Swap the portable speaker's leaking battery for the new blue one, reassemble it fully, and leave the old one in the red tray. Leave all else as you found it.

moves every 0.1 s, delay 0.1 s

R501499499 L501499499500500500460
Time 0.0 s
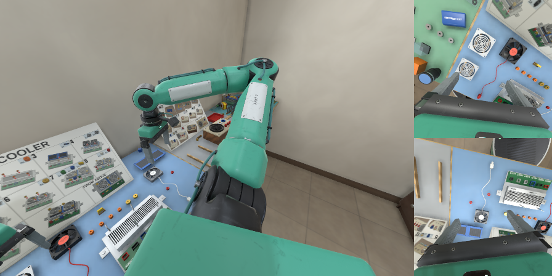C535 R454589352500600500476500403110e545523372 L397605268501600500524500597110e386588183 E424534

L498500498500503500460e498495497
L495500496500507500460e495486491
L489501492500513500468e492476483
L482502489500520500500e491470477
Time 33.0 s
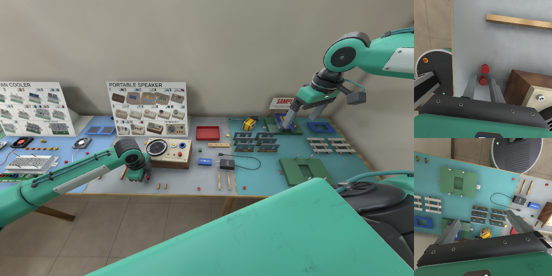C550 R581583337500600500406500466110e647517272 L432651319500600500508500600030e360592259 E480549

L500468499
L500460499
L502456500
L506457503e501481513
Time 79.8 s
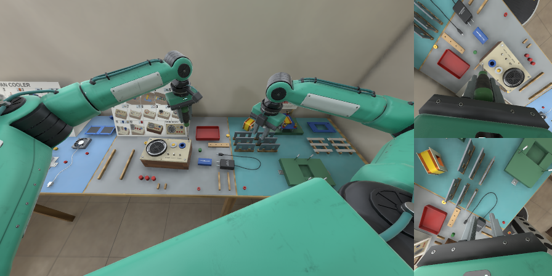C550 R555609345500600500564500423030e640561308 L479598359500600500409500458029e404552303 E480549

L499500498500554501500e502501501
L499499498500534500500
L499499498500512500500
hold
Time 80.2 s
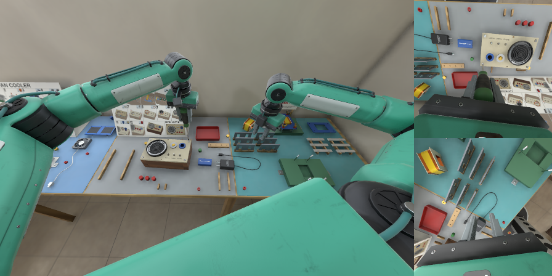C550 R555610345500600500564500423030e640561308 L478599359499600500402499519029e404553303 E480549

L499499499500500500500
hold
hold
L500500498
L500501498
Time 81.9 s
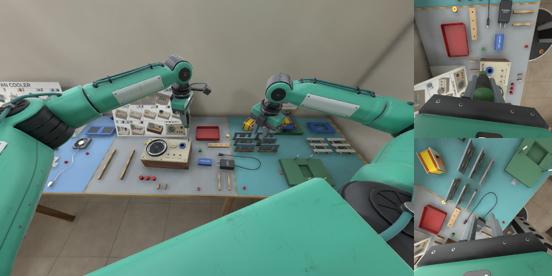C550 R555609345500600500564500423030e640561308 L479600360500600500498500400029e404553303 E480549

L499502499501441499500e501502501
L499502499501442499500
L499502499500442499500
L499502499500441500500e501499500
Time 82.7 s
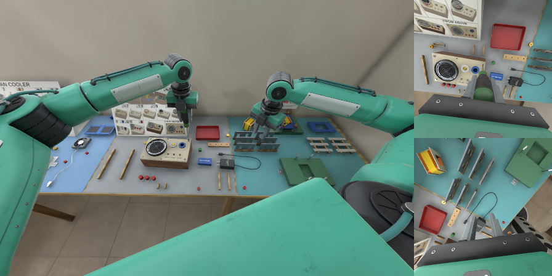C550 R555609345500600500564500423030e640561308 L479600360500600500600500502029e403552303 E480549

L499502498501441499500e500499500
L499502498501441500500
L499502498500441500500
L499500499500446499500e502499501
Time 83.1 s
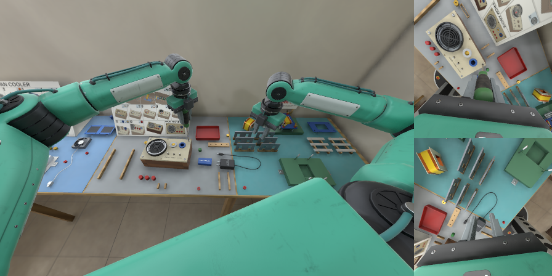C550 R555609346500600500564500423030e640561308 L479600360500600501562500579029e403551303 E480549

L499495498500466499500
L499490498500493500500
L500490498500523500500
L500494499500546500500
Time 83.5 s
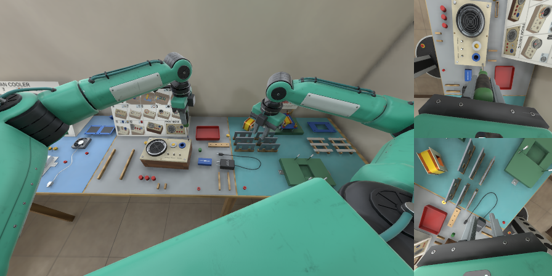C550 R555609345500600500564500423030e640561308 L478598359500600500519500598029e403550303 E480549

L499498499500556500500
L499499499500557500500e500501500
L500499499500557500500
L500498499500558500500
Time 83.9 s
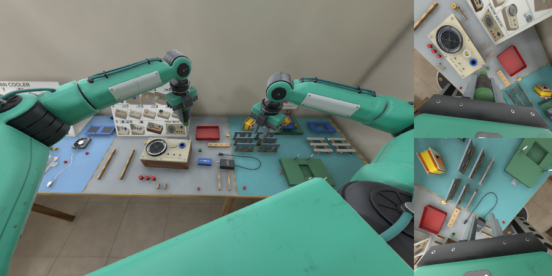C550 R555609345500600500564500423030e640561308 L478597360500600501581499559029e403551303 E480549

L500499498499557501500
L500499498500558501500e504500502
L500499498500557500500
L500499498500558500500
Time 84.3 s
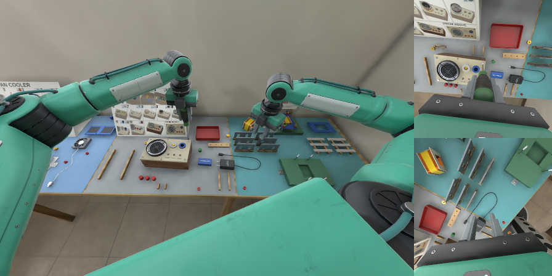C550 R555610345500600500564500423030e640561308 L479598360500600500597500477029e404552303 E480549

L500499498499557500500e503501501
L500499498499558500500
L499499498500557500500
L499499498500558500500e502501501
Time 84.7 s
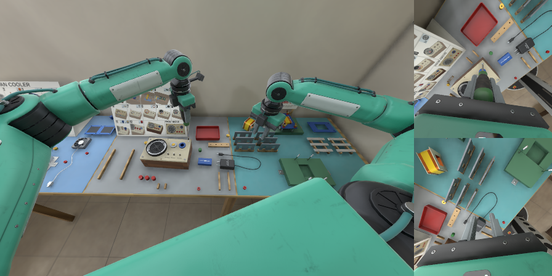C550 R555609345500600500564500423030e640561308 L479597359501600499546499411029e404552303 E480549

L499499498500557500500
L499499498500558500500
L499499498500558500500e502502501
L499499499500558500500
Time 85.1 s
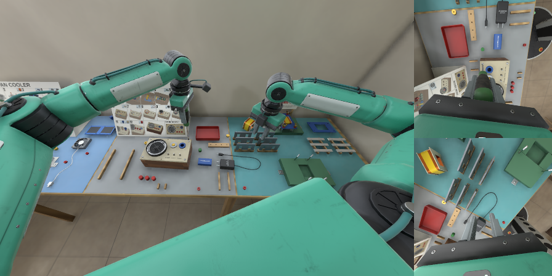C550 R555610345500600500564500423030e640561308 L479598359501600499463499407029e404553303 E480549

L499499498500557500500
L499500498500557500500e502501501
L499499499500557500500
L499499499500554500500
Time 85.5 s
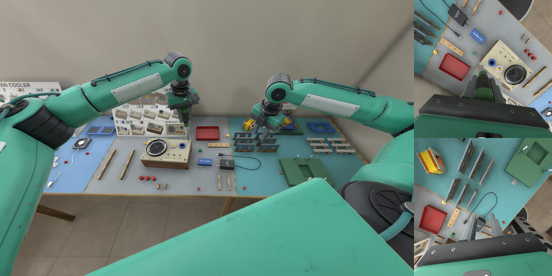C550 R555610345500600500564500423030e640561308 L479598359500600499405500468029e404554303 E480549

L499500498500533500500
L499499498500512500500
hold
L500499499
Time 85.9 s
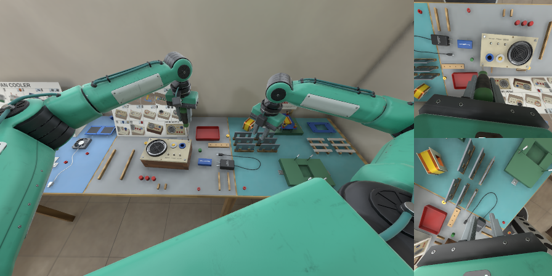C550 R555610345500600500564500423030e640561308 L478598359499600499402500519029e404554303 E480549

L500499499
hold
L499499499
L500501499e501499500
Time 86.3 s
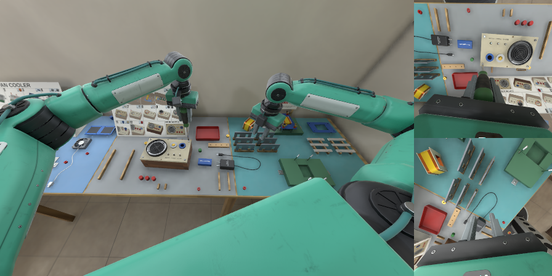C550 R555610345500600500564500423030e640561308 L478598359499600499402500519029e404554303 E480549

L500504499e501499500
L500506498
L499505498500487500500
L500503498501464500500
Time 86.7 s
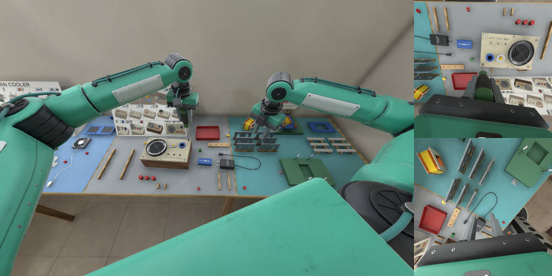C550 R555609345500600500564500423030e640561308 L479600359499600499401499517029e404553303 E480549

L500502498501448499500
L500502499500442499500e502502501
L500502499500442499500
L500502499500442499500
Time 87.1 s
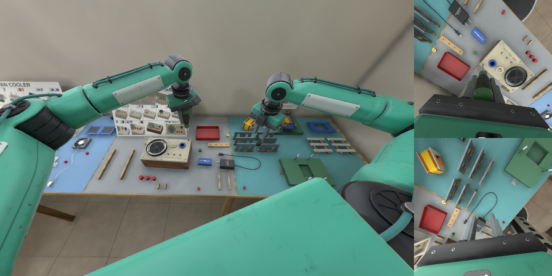C550 R555609346500600500564500423030e640561308 L479600359500600499417500445029e404554303 E480549

L500502499501442499500e500500500
L500502499500442499500
L500502499500442499500
L500502499501441500500
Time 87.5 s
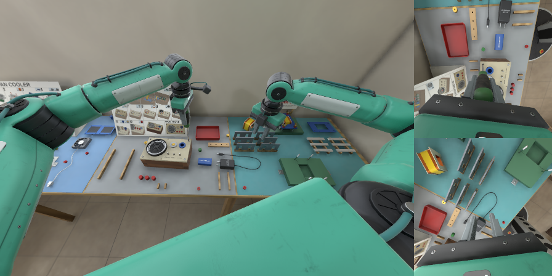C550 R555609346500600500564500423030e640561308 L479600360500600500487500401029e404554303 E480549

L500502499501442500500e502502501
L500502499501442499500
L499502500501442499500e500501500
L499502500500442499500
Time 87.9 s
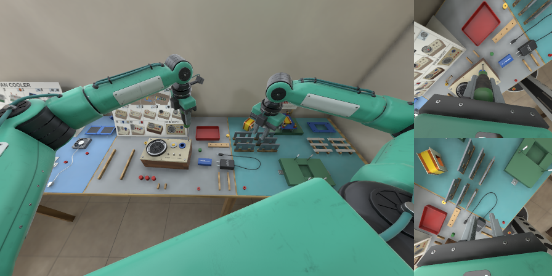C550 R555610346500600500564500423030e640561308 L479600360500600500567500425029e404555303 E480549

Re499501501 L499502500501441499500e501500500
L500502499501441499500
L499502499501442499500
L499502499501441499500e500500500
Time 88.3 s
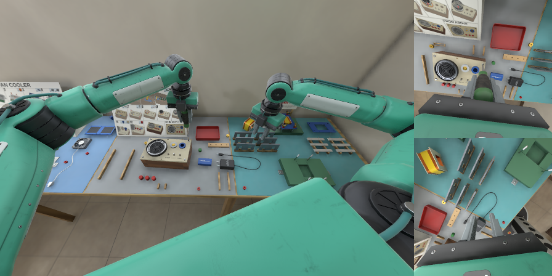C550 R555610346500600500564500423030e640561308 L479600360500600500600500503029e404554303 E480549

L499502499501441499500
L499502498501442499500
L499502498501441499500e500501500
L499502499501442499500
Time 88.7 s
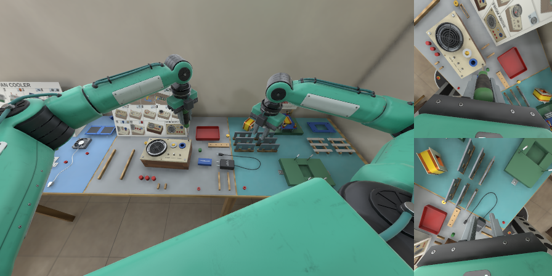C550 R555609346500600500564500423030e640561308 L478600360500600501553500585029e403553303 E480549

L500498499501456500500
L500492499501479500500
L500489499500508500500
L499492498500536500500
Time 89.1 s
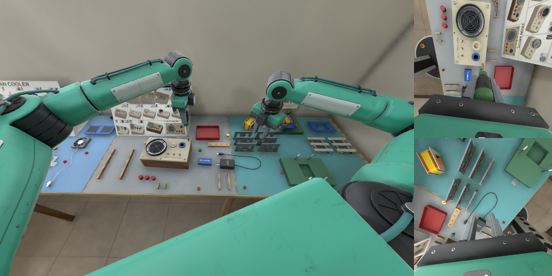C550 R555609345500600500564500423030e640560308 L479597360499600501519500598029e404552303 E480549

L499497498500552500500e500499500
L500499499500556500500
L500499499499557500500
L500499499499557500500
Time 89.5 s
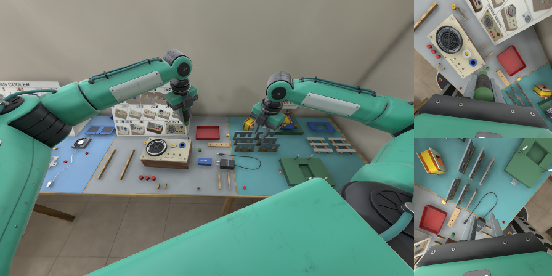C550 R555609345500600500564500423030e640561308 L479597360500600501581499559029e404552303 E480549

L500499499500557500500e502500501
L500499498500558501500
L500498498500558501500
L500499498499557500500e501501500
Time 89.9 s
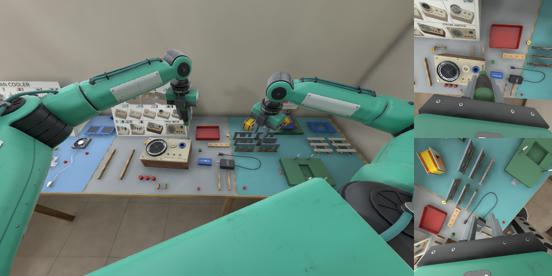C550 R555609345500600500564500423030e640561308 L479597360500600501597500477029e404552303 E480549

L500499498499557500500
L499499498500557500500
L500499498500558500500
L499499498500557500500e502500501
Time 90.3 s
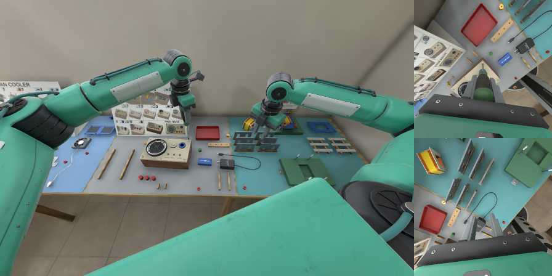C550 R555609345500600500564500423030e640561308 L479597360501600500546499411029e404553303 E480549

L499499498500557501500
L499498498500557501500
L500499498500557500500e501500500
L499499498500558500500
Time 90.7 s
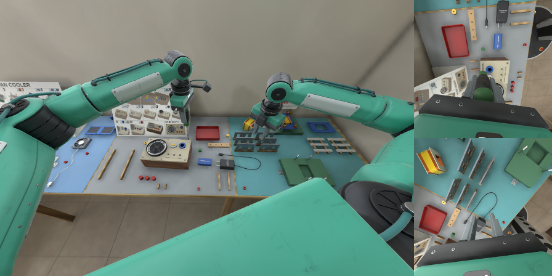C550 R555609345500600500564500423030e640561308 L479597359500600499453500412029e404553303 E480549

L499499498500558500500
L499499498499558500500e502500501
L499500498499557500500
L499500499500557500500
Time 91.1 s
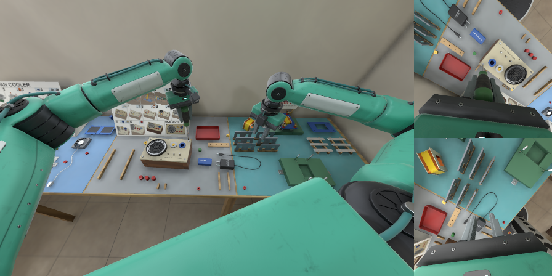C550 R555610345500600500564500423030e640561308 L479598359500600499402499478029e404554303 E480549

L499500499500545500500
L499499499500522500500
hold
hold
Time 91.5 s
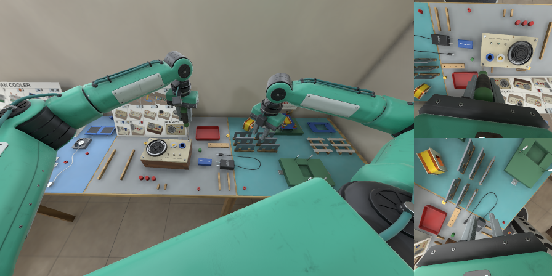C550 R555610345500600500564500423030e640561308 L479598359500600499402500519029e404555303 E480549

hold
L499500498
L499502498
L499505498
L499507498500497500500
L499505498500477500500e501501500
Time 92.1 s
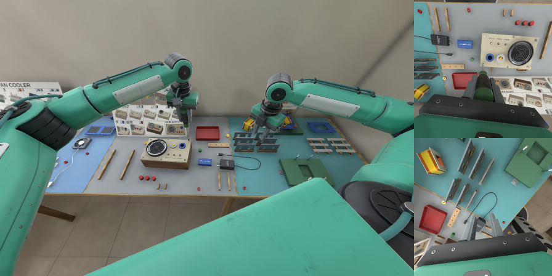C550 R555610345500600500564500423030e640561308 L479600359499600499402500519029e404556303 E480549

L500502498500455500500e501498500
L500502499500444500500
L500502499500441500500
L500502499500441499500
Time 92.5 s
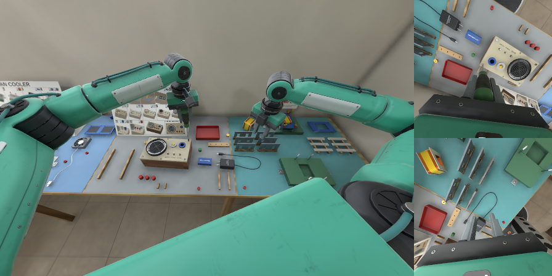C550 R555609346500600500564500423030e640561308 L479599359500600500406500465029e404554303 E480549

L500502499501441499500e500501500
L500502499501441499500
L500502499500442500500
L500502499500442500500e501502500
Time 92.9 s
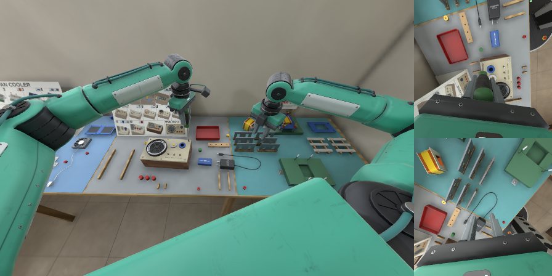C550 R555609346500600500564500423030e640561309 L479600359501600500466500406029e404555303 E480549

L499502499500442499500
L499502499500441499500
L499502499500441499500e502502501
L499502499500441500500
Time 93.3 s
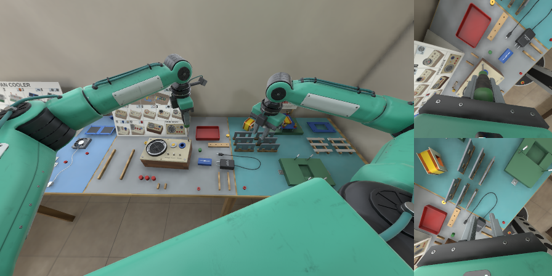C550 R555609346500600500564500423030e640561308 L479600360501600500559500419029e404555303 E480549

L499502499500441500500
L499502499501441499500e500503500
L499502498501442499500
L499502499501442499500e502501501
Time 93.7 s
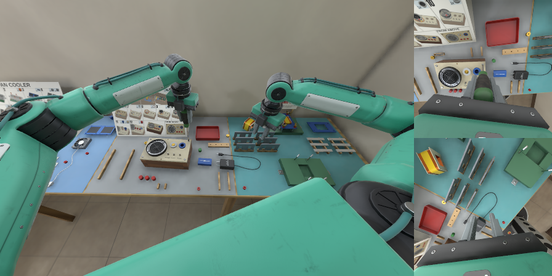C550 R555610346500600500564500423030e640561308 L479600360500600501600500492029e403556303 E480549

L499502499500442499500
L499502499500442499500
L499502498501441500500e501501500
L499502498501442500500
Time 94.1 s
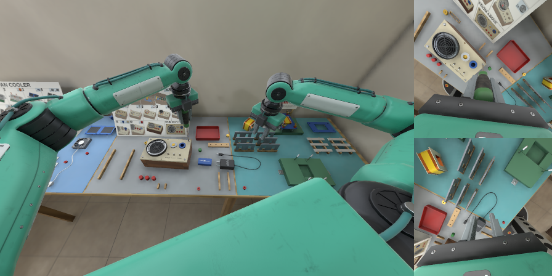C550 R555610346500600500564500423030e640561308 L478600360500600501571500570029e404556303 E480549

L499501498501445499500
L499495499500466499500
L499490499500493500500
L500490499500523500500e501492500
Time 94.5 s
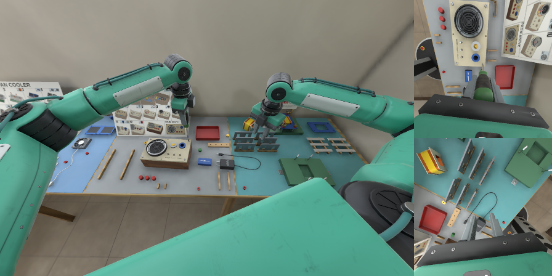C550 R555610345500600500564500423030e640561308 L478599360500600500518500598029e404556303 E480549

L500494498500545500500e502495501
L500497498500555500500e502499501
L500499499500558500500
L500499499499557500500
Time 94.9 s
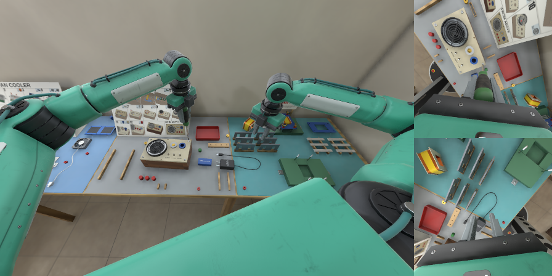C550 R555609345500600500564500423030e640561308 L479597360500600501574499567029e403554303 E480549

L500499499499557501500e503499501
L500499498500558501500
L500499498500558500500
L500499498500558500500e502500501
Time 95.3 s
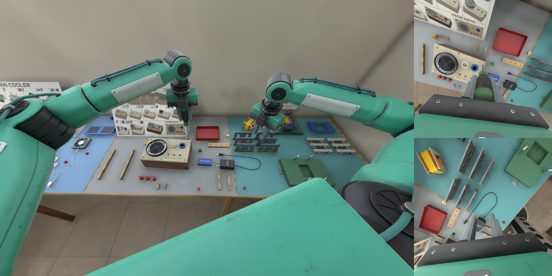C550 R555610345500600500564500423030e640561308 L479597360500600501600500499029e404555303 E480549

L500499499500557500500
L500498498500557500500
L499499498499557501500
L499499498500558501500e501498500
